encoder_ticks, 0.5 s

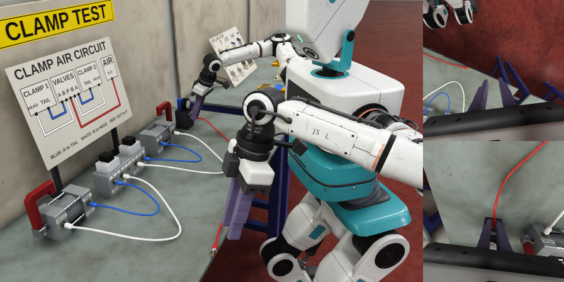R joints 61 107 -66 116 79 -68 50, 362 -568 59, 29 -22 -93, 59 81 0, 13. L joints 132 67 -110 114 102 -91 45, 439 320 192, 24 0 -97, 0 100 0, 30. Torso joints 268. Base. Camera 583 867 677, -18 -87 -46, -98 22 -4
2741,3269,1295,3364,2950,1271,2618,13,3545,2807,795,3342,3206,1014,2563,30,268,0,0,2048

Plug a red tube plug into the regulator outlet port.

2741,3269,1296,3364,2949,1268,2624,30,3545,2807,795,3342,3205,1014,2563,30,268,0,0,2048
